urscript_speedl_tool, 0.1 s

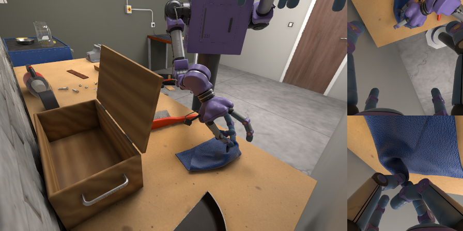R 239 421 494, 53 74 -41, 61 0 79, 2, tips 0 -13 180, -23 0 138, 0 10 177, -68 0 179. L 289 -22 528, 0 100 0, -92 0 39, 195, tips 0 110 179, 110 0 179, 0 -110 179, -110 0 179. Camera 478, 3 54 84, 100 -5 0

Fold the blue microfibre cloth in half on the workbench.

speedl(in_tool([0.097, 0.049, -0.054, 0.00, 0.00, 0.00]), a=5) # right
rq_move(255) # right
set_thumb([0.000, 0.000, 0.000]) # right
set_index([0.000, 0.000, 0.000]) # right
set_middle([0.000, 0.000, 0.000]) # right
set_ring([0.000, 0.000, 0.000]) # right
speedl(in_tool([0.000, 0.000, 0.000, 0.00, 0.00, 0.00]), a=5) # left
rq_move(0) # left
set_thumb([0.000, 0.000, 0.000]) # left
set_index([0.000, 0.000, 0.000]) # left
set_middle([0.000, 0.000, 0.000]) # left
set_ring([0.000, 0.000, 0.000]) # left
